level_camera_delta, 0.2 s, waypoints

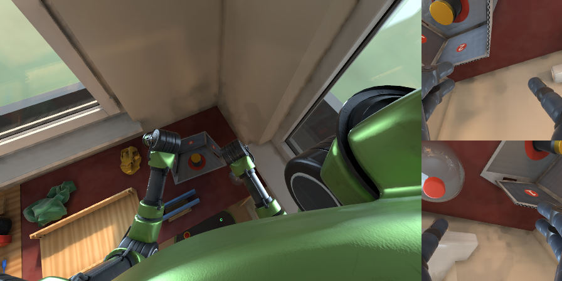R 112 806 322, -14 90 42, -86 -32 40, 107, tips 0 -63 146, 12 61 147, -12 61 147. L -201 714 366, 6 90 43, -99 1 12, 89, tips 0 54 146, 12 -53 147, -12 -53 147. Base. Camera 967, 0 89 46, 100 0 0

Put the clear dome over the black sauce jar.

R509512471502485482501t500500500i500501500m500501500 L425493496500498501501t500500500i500500500m500500500 B500500500
